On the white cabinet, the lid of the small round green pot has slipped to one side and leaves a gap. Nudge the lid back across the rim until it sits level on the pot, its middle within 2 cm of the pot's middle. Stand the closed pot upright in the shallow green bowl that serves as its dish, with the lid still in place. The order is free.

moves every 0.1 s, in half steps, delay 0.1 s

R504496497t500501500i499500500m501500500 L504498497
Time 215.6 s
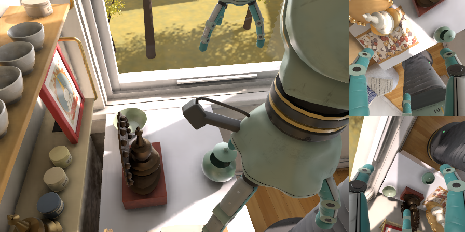C547 R534575391500600500514500401142t500418647i571541647m429541647e605512404 L527572285500600500486500599142t500582647i571459647m429459647e567526228

R502500488502498502500t500505500i496498500m504498500
R502508473505494503500
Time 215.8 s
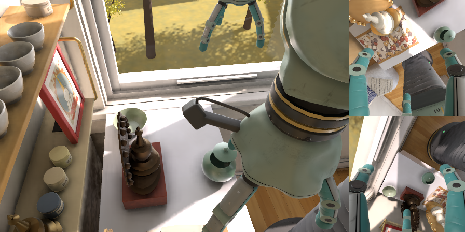C547 R535575391500600500514500401142t500419647i570541647m430541647e605512404 L527572285500600500486500599142t500582647i571459647m429459647e567526228

R501520445511484506500t500504500i496498500m504498500
R502534415518476509500t500503500i497498500m503498500
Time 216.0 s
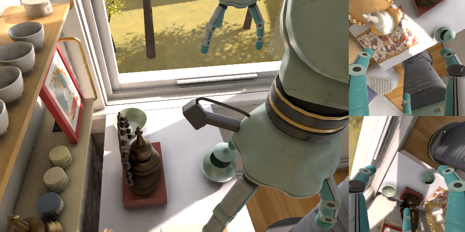C547 R534576389499600501516502401138t500423647i567539647m433539647e604512403 L527572285500600500486500599142t500582647i571459647m429459647e567526228

R502544388522468513500t500504501i493496502m507496502e465486471
R502550376525466514500t500517503i477486503m523486503e448494470
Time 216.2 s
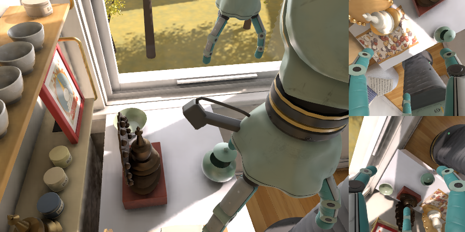C547 R534580379495599509526510404131t500426647i564537647m436537647e602510401 L527572285500600500486500599142t500582647i571459647m429459647e567526228

R501552372527464514500t500503501i495497501m505497501e432504469
R501554372527464514500t500513501i483490501m517490501e415514463
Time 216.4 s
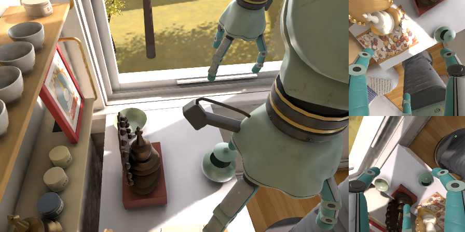C547 R534584371491599514533516407108t500434649i553530650m447530650e600510399 L527572285500600500486500599142t500582647i571459647m429459647e567526228

R499554372525462514500t500491498i513508497m487508497e401520455
R500552374523464515500e392526447
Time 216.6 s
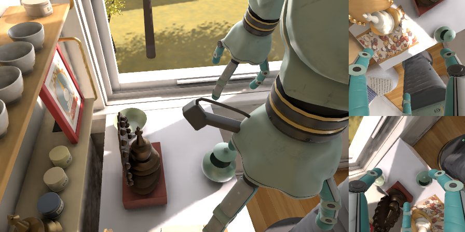C547 R534590358484596523544528414103t500436649i550529650m450529650e590511394 L527572285500600500486500599142t500582647i571459647m429459647e567526228

R500544391520468513500i514508497m486508497e400528446
R502532416516476510500t500497499e417528453
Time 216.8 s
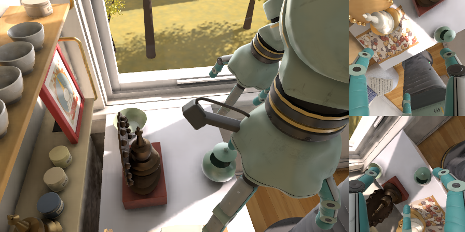C547 R533593351479594526549533420126t500428648i561535648m439535648e585512391 L527572285500600500486500599142t500582647i571459647m429459647e567526228

R503520447509486507500e446522470
hold
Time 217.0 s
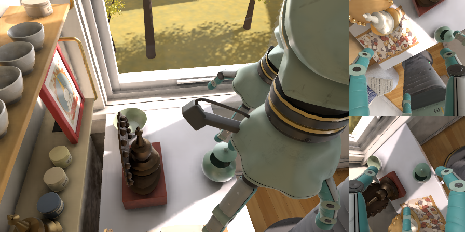C547 R533596344474592529554539425130t500426647i563537647m437537647e577514386 L527572285500600500486500599142t500582647i571459647m429459647e567526228

hold
hold
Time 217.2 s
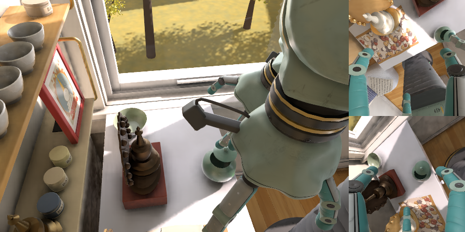C547 R533597342473592530555540426131t500426647i564537647m436537647e575515385 L527572285500600500486500599142t500582647i571459647m429459647e567526228

hold
R502496498500498500500
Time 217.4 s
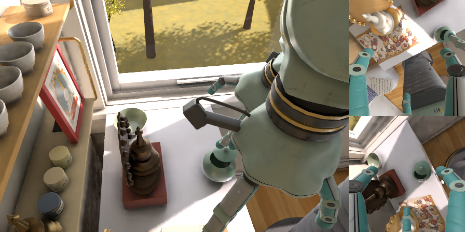C547 R534597342473592529555540426131t500426647i564537647m436537647e574515385 L527572285500600500486500599142t500582647i571459647m429459647e567526228

hold
hold
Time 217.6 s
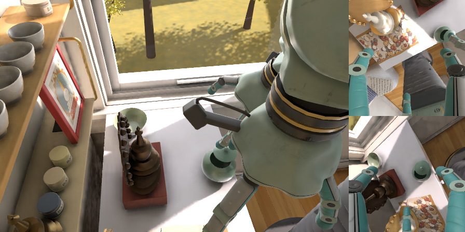C547 R533597342473592529555540427131t500426647i564537647m436537647e574515385 L527572285500600500486500599142t500582647i571459647m429459647e567526228

R502500498
R502508498e496512499 L504508499e498514502
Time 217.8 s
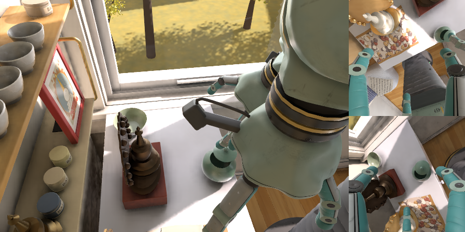C547 R533597342473592529555540427131t500426647i564537647m436537647e574515385 L527572285500600500486500599142t500582647i571459647m429459647e567526228

R502524498e496528499 L502524500e498530502
R502542500e496546499 L502544498e496548503
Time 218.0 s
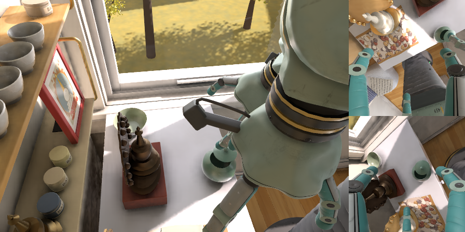C547 R533598342473592529555540427131t500426647i564537647m436537647e574516385 L527573285500600500486500599142t500582647i571459647m429459647e567526228

R502558500e494558499 L502558498e496558501
R504560499e494560499 L504562497e496562501
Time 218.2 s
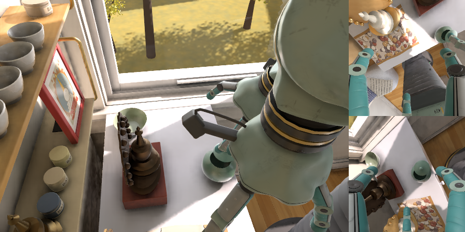C547 R533603342473592529555540427131t500426647i564537647m436537647e574521385 L527579285500600500486500599142t500582647i571459647m429459647e566532228

R504558497e493560497 L504558497e496560501
R504552497e496556499 L504552497e498558502
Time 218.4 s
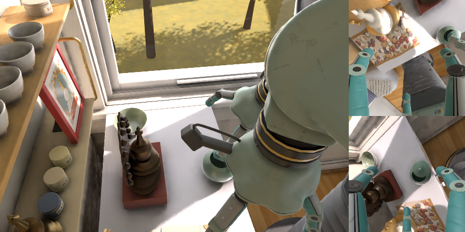C547 R533609342473592529555540427131t500426647i564537647m436537647e574526385 L527584285500600500486500599142t500582647i571459647m429459647e566537228

R502548498e498554498 L504548497e498556502
R502540498e502550500 L504540497e501550506
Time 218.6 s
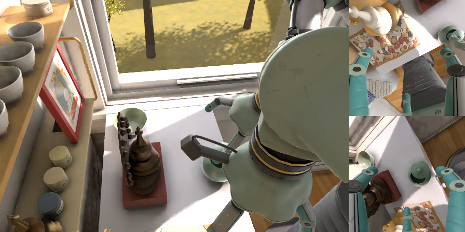C547 R533613342473592529555540427131t500426647i564537647m436537647e574531385 L527589285500600500486500599142t500582647i571459647m429459647e566541228

Re504536499 L502524498e503536508
hold
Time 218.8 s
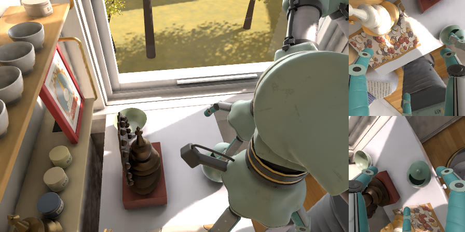C547 R533616342473592529555540427131t500426647i564537647m436537647e574535385 L527592285500600500486500599142t500582647i571459647m429459647e566545228

L504500499
hold
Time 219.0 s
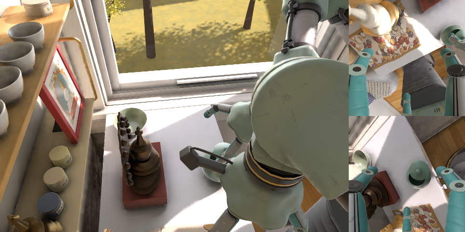C547 R533616342473592529555540427131t500426647i564537647m436537647e575535385 L527592285500600500486500599142t500582647i571459647m429459647e567546228

hold
R502500500
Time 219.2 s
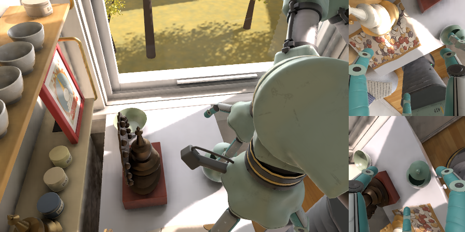C547 R533616342473592529555540427131t500426647i564537647m436537647e575535385 L527592285500600500486500599142t500582647i571459647m429459647e567545228

hold
R502502502
R499506508505494503500e492510503
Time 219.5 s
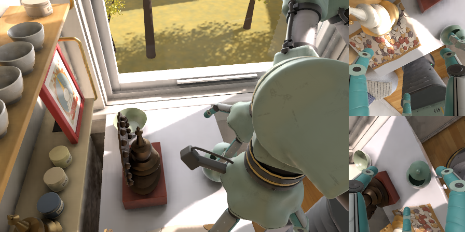C547 R533617342473592529555540427131t500426647i564537647m436537647e574535385 L527592285500600500486500599142t500582647i571459647m429459647e567546228

R493514517509488505500e487520510
R485526533515478508500e486526514
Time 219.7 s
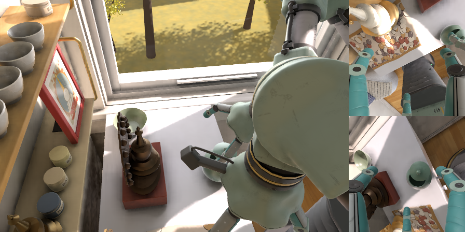C547 R533618343471591530557542429131t500426647i564537647m436537647e574536386 L527592285500600500486500599142t500582647i571459647m429459647e567545228

R482538539520474511500e484528515
R483552535520476511500
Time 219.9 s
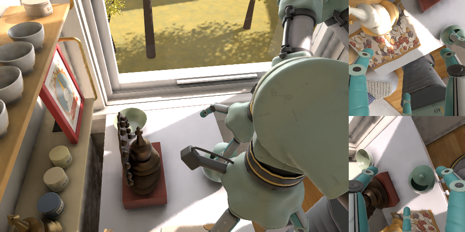C547 R531621347466588533561547436131t500426647i564537647m436537647e573539387 L527592285500600500486500599142t500582647i571459647m429459647e567545228

R485560521513482508500
R488560504509490505500
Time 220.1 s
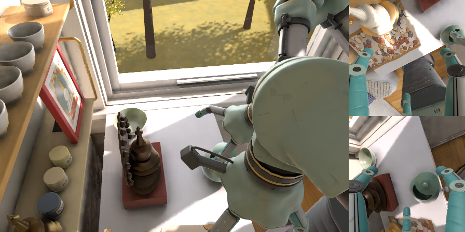C547 R529626350462586535563552442131t500426647i564537647m436537647e571541387 L527592285500600500486500599142t500582647i571459647m429459647e566545228

R489550492
R487530480
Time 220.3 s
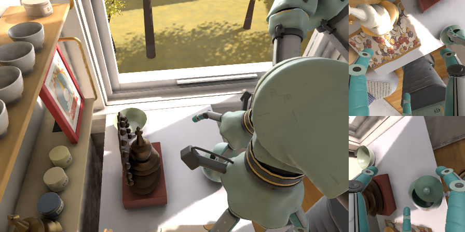C547 R528631349460585535564553444131t500426647i564537647m436537647e567543386 L527592285500600500486500599142t500582647i571459647m429459647e567545228

R484512474
R483500470
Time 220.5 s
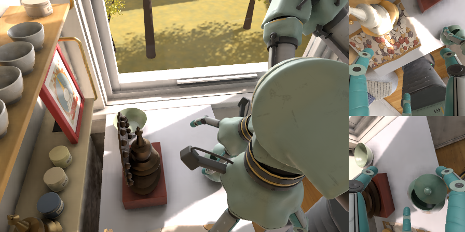C547 R526633347460585536564553444131t500426647i564537647m436537647e565544383 L527592285500600500486500599142t500582647i571459647m429459647e567545228

R485498470
R485496472e481512481
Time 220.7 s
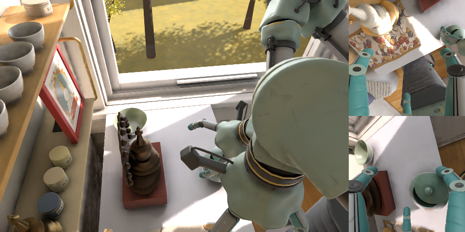C547 R525633345460585536564553444131t500426647i564537647m436537647e564544381 L527592285500600500486500599142t500582647i571459647m429459647e567545228

R491496481e485516492
R503498495e492522511
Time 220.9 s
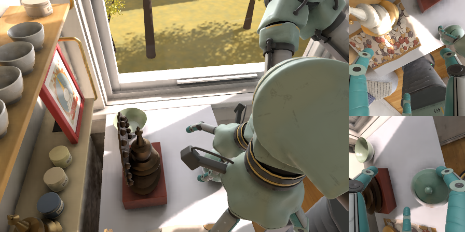C547 R524633343460585536564553444131t500426647i564537647m436537647e562545380 L527592285500600500486500599142t500582647i571459647m429459647e567546228

R518502509
R531514515
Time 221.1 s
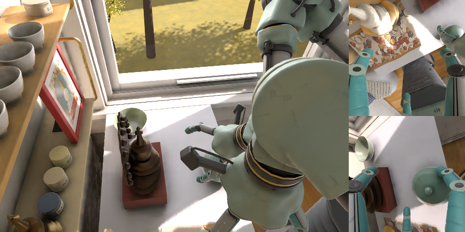C547 R524633343460585535564553444131t500426647i564537647m436537647e562547381 L527592285500600500486500599142t500582647i571459647m429459647e567546228

R534524511
R531530501
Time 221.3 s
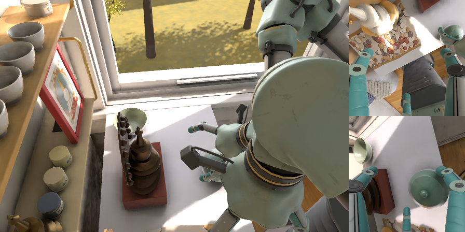C547 R526634345460585535564553444131t500426647i564537647m436537647e562547382 L527592285500600500486500599142t500582647i571459647m429459647e567546228

R521524494
R513514494
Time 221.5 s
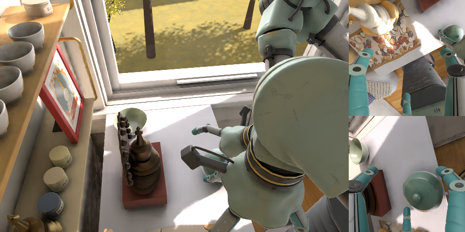C547 R529637345460585535564553444131t500426647i564537647m436537647e561549382 L527592285500600500486500599142t500582647i571459647m429459647e567546228

hold
hold
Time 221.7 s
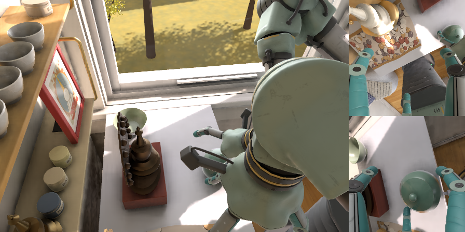C547 R530638344460585535564553444131t500426647i564537647m436537647e561549382 L527592285500600500486500599142t500582647i571459647m429459647e567546228

hold
hold
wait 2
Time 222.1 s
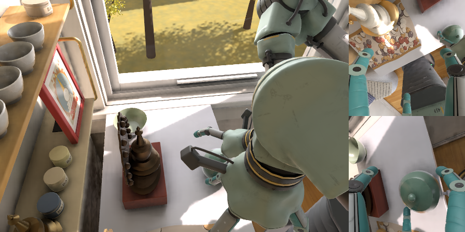C547 R530638344460585535564553444131t500426647i564537647m436537647e560549381 L527592285500600500486500599142t500582647i571459647m429459647e567546228

R502496498
R502494498
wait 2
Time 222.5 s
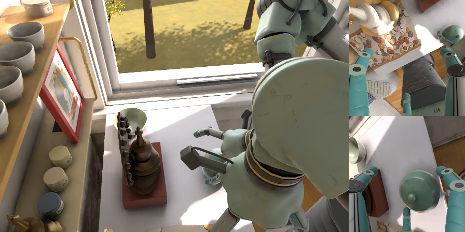C547 R530638344460585535564553444131t500426647i564537647m436537647e560549381 L527592285500600500486500599142t500582647i571459647m429459647e567546228

hold
Ri494497500m505497500
Ri482490503m517490503
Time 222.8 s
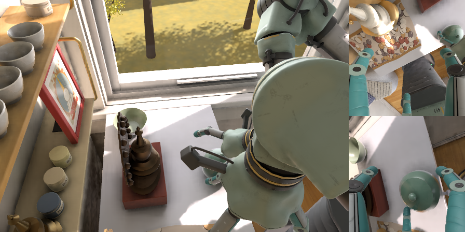C547 R530638344460585535564553444131t500426647i564537647m436537647e561549381 L527592285500600500486500599142t500582647i571459647m429459647e567546228

Ri478487503m522487503
Ri478487501m522488501
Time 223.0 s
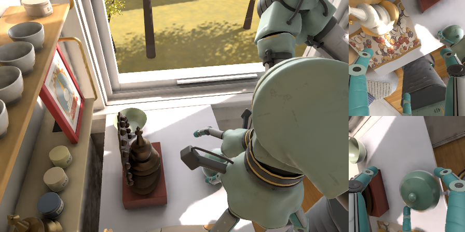C547 R530638344460585535564553444121t500426647i557533648m442533648e561549381 L527592285500600500486500599142t500582647i571459647m429459647e567546228

Ri480488499m520489499
Ri477490498m523490498
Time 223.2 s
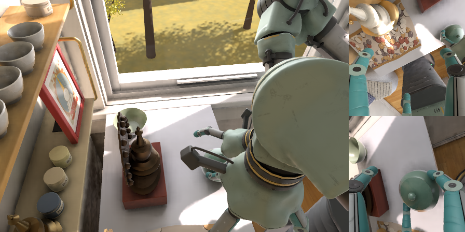C547 R530638344460585535564553444105t500426647i548525649m452525649e561549381 L527592285500600500486500599142t500582647i571459647m429459647e567546228

Ri478494498m522492498
Ri478497498m522495498
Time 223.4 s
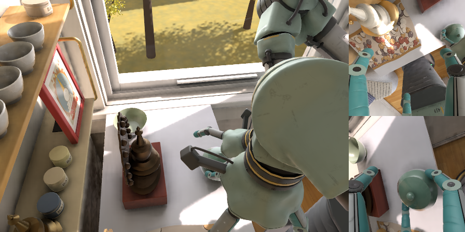C547 R530638344460585535564553444103t500426647i548522650m452523649e560549381 L527592285500600500486500599142t500582647i571459647m429459647e567546228

hold
hold
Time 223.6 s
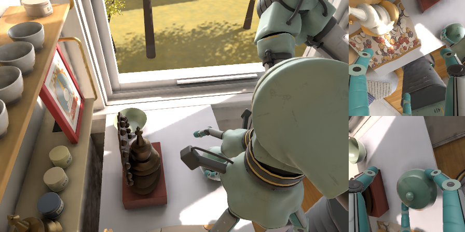C547 R530638344460585535564553444103t500426647i548522650m452522649e560549381 L527592285500600500486500599142t500582647i571459647m429459647e567546228

R500484502
R497470509498498500500
R490450524498494500500
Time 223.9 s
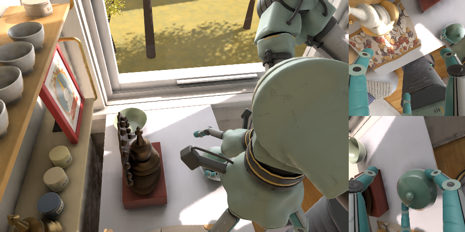C547 R530637345460585535564553444103t500426647i548522650m452522649e562548382 L527592285500600500486500599142t500582647i571459647m429459647e567546228

R482438541498488500500
R473440559500478500500
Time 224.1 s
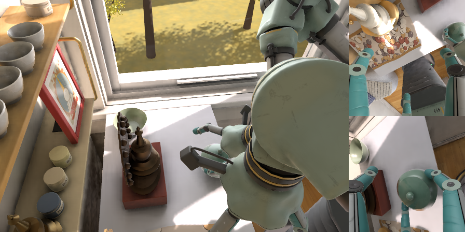C547 R529635346460585534564553444103t500426647i548522650m452522649e564547384 L527592285500600500486500599142t500582647i571459647m429459647e567546228

R465452573500468500500
R457466584500460500500
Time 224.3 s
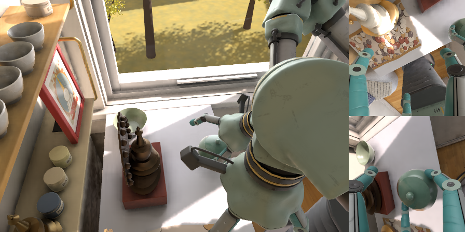C547 R527629350458585532567553448103t500426647i547522650m452522649e570546391 L527592285500600500486500599142t500582647i571459647m429459647e567546228

R450474589500454500500 L502498498
R440480589500452502500e571560588
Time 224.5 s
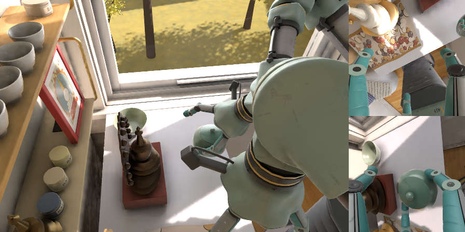C547 R522626359454585525574552458103t500426647i547522650m452522649e581549404 L527592285500600500486500599142t500582647i571459647m429459647e567546228

R427482583502452502500e554560570
R409484578502452502500
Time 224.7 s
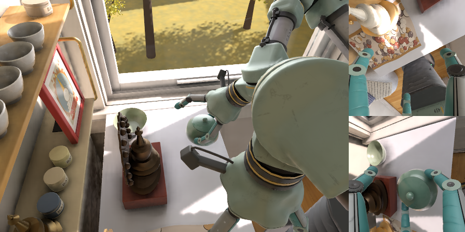C547 R516625366451585518579552468103t500426647i547522650m452522649e586555411 L527592285500600500486500599142t500582647i571459647m429459647e567546228

R396486570502454502500
R386488561500456502500
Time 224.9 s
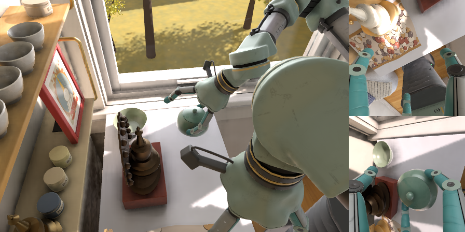C547 R508624373449585512583552480103t500426647i547522650m452522649e588558413 L527592285500600500486500599142t500582647i571459647m429459647e567546228

R381490552500458502500
R383490542500462502500
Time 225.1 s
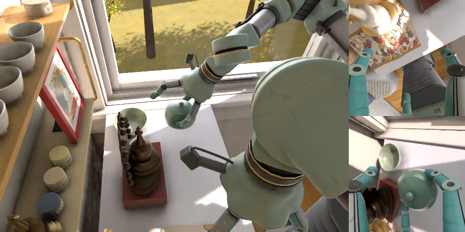C547 R500623377448585507585552488103t500426647i547522650m452522649e587559413 L527592285500600500486500599142t500582647i571459647m429459647e567546228

R392490532500468502500
R416492520500476502500
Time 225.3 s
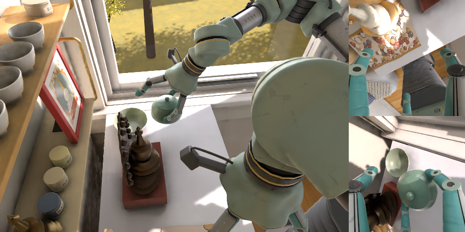C547 R488623381448585499585552500103t500426647i547522650m452522649e581561410 L527592285500600500486500599142t500582647i571459647m429459647e567546228

R443494511500482502500
R470494503
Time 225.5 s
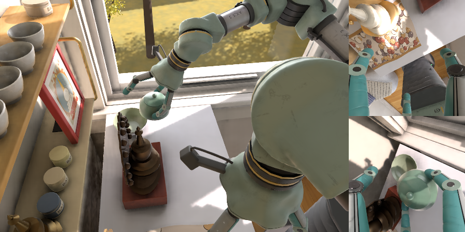C547 R481623383448585496585552505103t500426647i547522650m452522649e578561409 L527592285500600500486500599142t500582647i571459647m429459647e567546228

hold
R500494498
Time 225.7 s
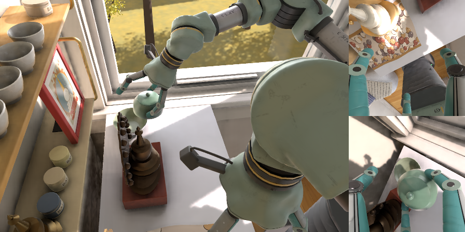C547 R478623384448585494585552508103t500426647i547522650m452522649e576562407 L527592285500600500486500599142t500582647i571459647m429459647e567546228

hold
hold
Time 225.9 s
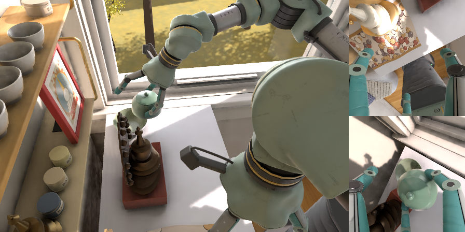C547 R477623383448585494585553509103t500426647i547522650m452522649e576562407 L527592285500600500486500599142t500582647i571459647m429459647e567545228

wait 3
R506496497
hold
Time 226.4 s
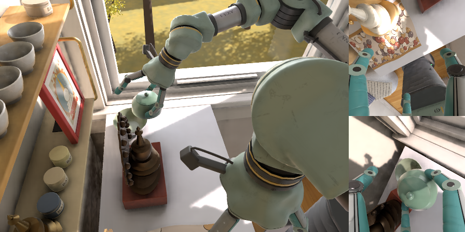C547 R477623383448585494585553509103t500426647i547522650m452522649e576562407 L527592285500600500486500599142t500582647i571459647m429459647e567545228

hold
hold
R489494496
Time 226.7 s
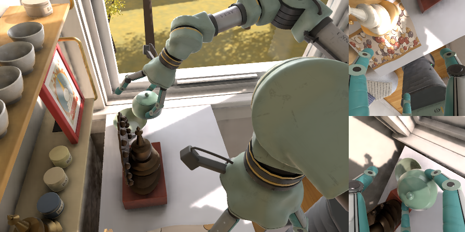C547 R478623383448585494585553508103t500426647i547522650m452522649e576562407 L527592285500600500486500599142t500582647i571459647m429459647e567546228

R474496492
R447500486
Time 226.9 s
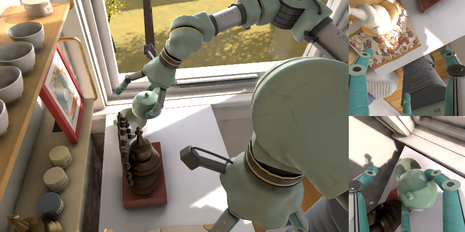C547 R477623383448585494585553508103t500426647i547522650m452522649e574562406 L527592285500600500486500599142t500582647i571459647m429459647e567545228

R430508483e430522447
R432518483
